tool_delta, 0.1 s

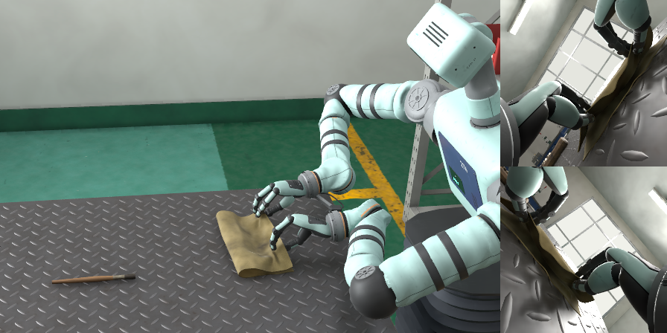R 50 879 1410, -68 71 -19, -63 -70 -34, 3, tips 12 31 105, 18 46 106, 3 46 106. L 84 880 1280, -68 71 -19, 72 69 -4, 5, tips 13 -30 104, 17 -47 106, 3 -47 105. Camera 913, 1 47 88, 100 -3 0

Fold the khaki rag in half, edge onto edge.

R500500500500500500524t500489499i499514499m500511499 L500500500500500500522t500511500i500488499m500491500
